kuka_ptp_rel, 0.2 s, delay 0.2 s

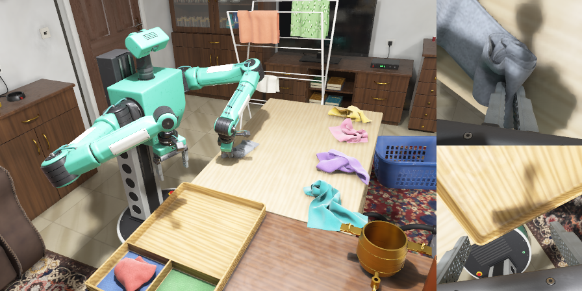R joints 101 77 -80 122 -76 106 -112, 432 -393 974, 0 0 -100, -35 -94 0, 100. L joints 101 9 -111 105 103 -93 104, 452 34 804, -10 41 -91, 20 -88 -42, 11. Torso joints 492. Base. Camera 1082 -1212 1668, -42 75 -51, 89 45 -7

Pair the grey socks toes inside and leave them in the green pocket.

L: PTP_REL {A1 0.18, A2 0.40, A3 0.29, A4 0.42, A5 -0.15, A6 0.27, A7 -0.18}
L: GRIP(5.7)
